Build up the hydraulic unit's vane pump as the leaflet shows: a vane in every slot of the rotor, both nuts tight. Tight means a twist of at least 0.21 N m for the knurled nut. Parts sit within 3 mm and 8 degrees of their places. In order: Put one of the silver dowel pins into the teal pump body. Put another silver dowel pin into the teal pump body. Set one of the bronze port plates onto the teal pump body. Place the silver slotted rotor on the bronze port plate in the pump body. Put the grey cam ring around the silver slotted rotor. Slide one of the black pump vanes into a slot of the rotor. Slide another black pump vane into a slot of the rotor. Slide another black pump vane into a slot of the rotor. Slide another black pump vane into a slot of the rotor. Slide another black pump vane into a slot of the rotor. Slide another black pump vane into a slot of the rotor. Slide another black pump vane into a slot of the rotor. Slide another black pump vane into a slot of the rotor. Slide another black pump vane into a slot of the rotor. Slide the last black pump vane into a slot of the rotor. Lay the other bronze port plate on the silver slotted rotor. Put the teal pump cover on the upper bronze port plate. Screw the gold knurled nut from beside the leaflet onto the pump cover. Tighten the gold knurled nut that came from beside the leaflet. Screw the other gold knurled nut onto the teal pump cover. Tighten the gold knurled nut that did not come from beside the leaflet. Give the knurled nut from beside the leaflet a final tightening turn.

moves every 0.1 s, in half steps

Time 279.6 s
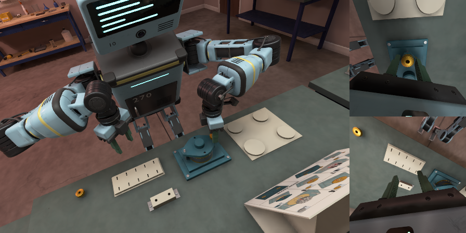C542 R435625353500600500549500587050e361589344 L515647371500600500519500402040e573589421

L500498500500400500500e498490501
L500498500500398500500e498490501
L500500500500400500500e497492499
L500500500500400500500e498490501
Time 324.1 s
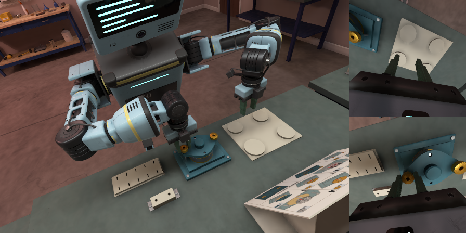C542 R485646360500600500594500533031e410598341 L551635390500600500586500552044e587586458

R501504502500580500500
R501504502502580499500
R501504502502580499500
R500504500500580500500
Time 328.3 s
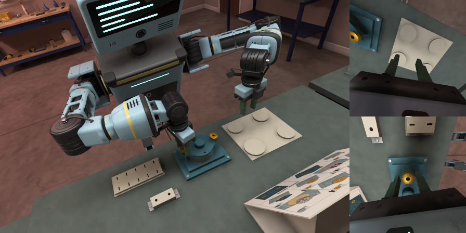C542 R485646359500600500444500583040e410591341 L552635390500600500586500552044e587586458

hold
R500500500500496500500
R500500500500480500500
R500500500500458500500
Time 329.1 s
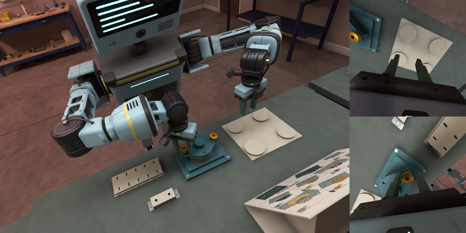C542 R485646359500600500403500524040e410593341 L552635390500600500586500552044e587586458

R501500502500404500500
R503500501500404500500
R502500499500404500500
R500500500500406500500e500500500
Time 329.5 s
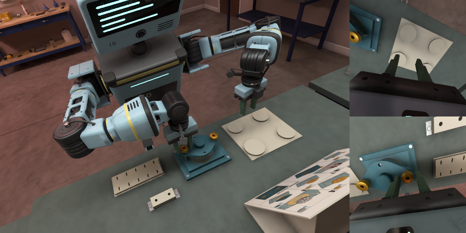C542 R485646359500600500411500454040e410595341 L552635390500600500586500552044e587586458

R500500500500404500500e497498499
R501500502499406498500
R501500502500406500500
R502498499500406500500
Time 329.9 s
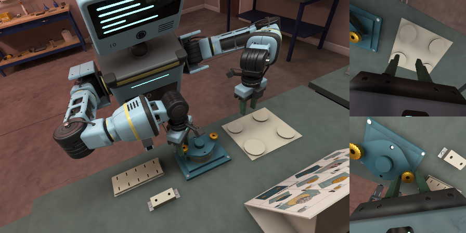C542 R485646359500600500463500407040e410595341 L551634390500600500586500552044e587586458

R502502499500404500500
R500502500500404500500
R498500501500406500500
R498500501500404500500
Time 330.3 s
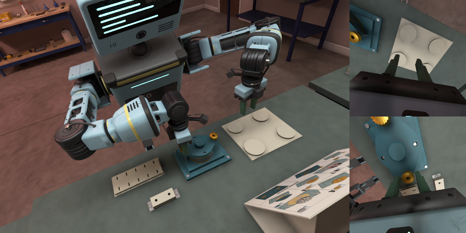C542 R485646359500600500533500406040e410597341 L552635390500600500586500552044e587586458

R500500500500404500500
R502500499500404500500
R502500499500404500500e500498500
R500500500500406500500e500496500
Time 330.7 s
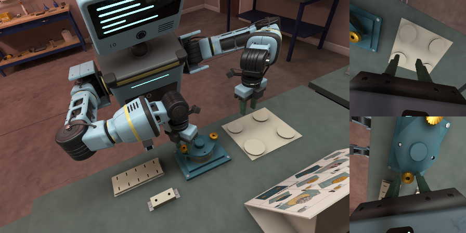C542 R485646359500600500587500451040e411598341 L552635390500600500586500552044e587586458

R500500500500406500500
R500500500500404500500
R500500500500404500500
R500500500500404500500
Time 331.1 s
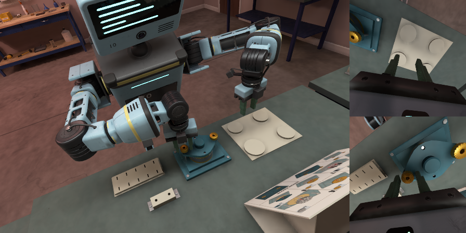C542 R485646359500600500598500520040e411598341 L552635390500600500586500552044e587586458

R500500500500406500500
R500500500501406502500
R500500500500404500500
R500500500500408500500
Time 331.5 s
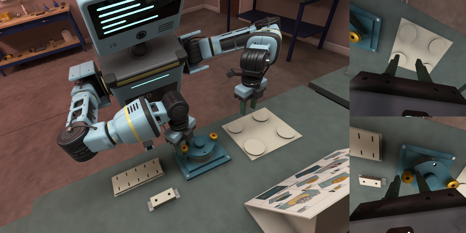C542 R485646359500600500561500579040e411599341 L552635390500600500586500552044e587586458

R500500500500424500500
R500500500500446500500
R500500500500470500500e500492500
hold
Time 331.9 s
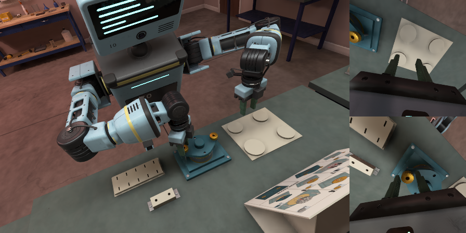C542 R485646359500600500531500595040e411599341 L551635390500600500586500552044e587586458

hold
R500500500500500500460
hold
hold
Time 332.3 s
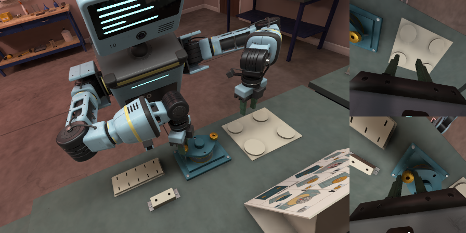C542 R485646359500600500531500595030e411599341 L551635390500600500586500552044e587586458

hold
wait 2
R500502500500518500500
R500502500500536500500
R500502500500556500500
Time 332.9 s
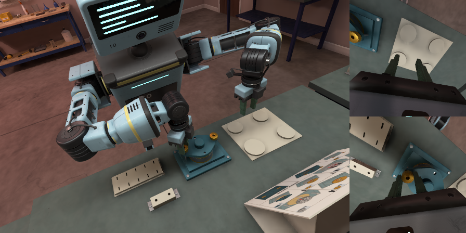C542 R485646359500600500543500590030e411599341 L551635390500600500586500552044e587586458

R501502502500572500500
R501502502500578500500
R501502502500578500500
R501502502500580500500
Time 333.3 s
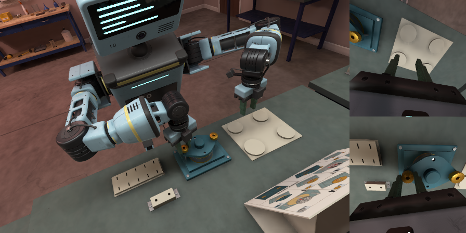C542 R485646359500600500584500554030e411599341 L551635390500600500586500552044e587586458

R501502502500580500500
R501502502500580500500
R501502502500578500500
R501502502500578500500
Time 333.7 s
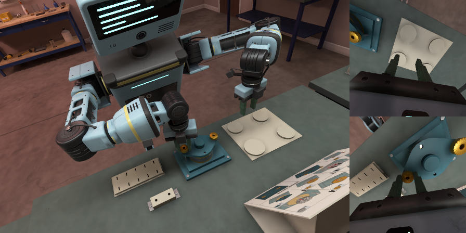C542 R485646359500600500600500504030e411598341 L551635390500600500586500552044e587586458

R501502502500580500500
R501502502500580500500
R501502502500578500500e501492502
R501502502500578500500e501490502
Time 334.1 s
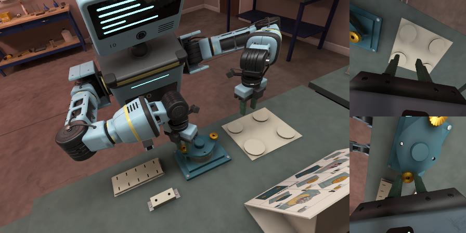C542 R485646359500600500581500441030e410598341 L551634390500600500586500552044e587586458

R501502502500580500500
R501502502500580500500
R501502502500580500500
R501502502500578500500
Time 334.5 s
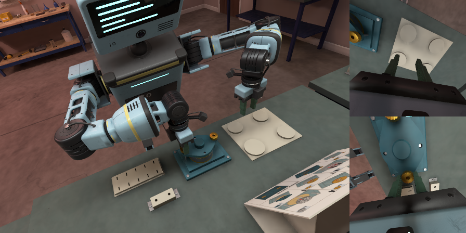C542 R485646359500600500533500406030e410597341 L551635390500600500586500552044e587586458

R501502502500578500500
R501502502500578500500
R501502502500580500500
R501500502500580500500
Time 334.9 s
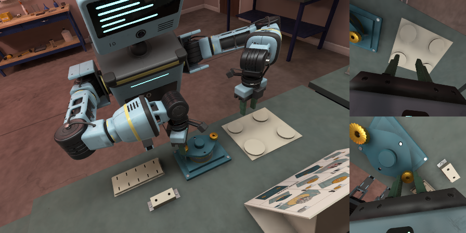C542 R485646359500600500475500403030e410596341 L551635390500600500586500552044e587586458

R500500500500578500500e500490500
R500500500500578500500
R500500500500580500500
R500500500500580500500
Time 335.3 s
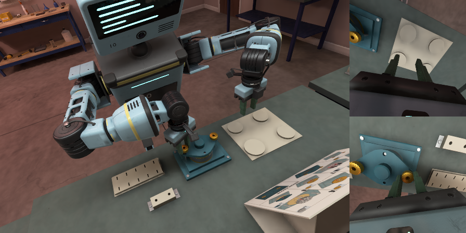C542 R485646359500600500430500428030e410595341 L552635390500600500586500552044e587586458

R500500500500578500500
R500500500500580500500
R500500500500578500500
R500502500500580500500
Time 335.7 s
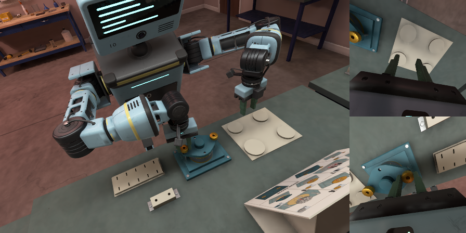C542 R485646359500600500402500480030e410594341 L552635390500600500586500552044e587586458

R500502500500580500500
R500502500500580500500
R500502500500578500500e498488501
R500502500500580500500
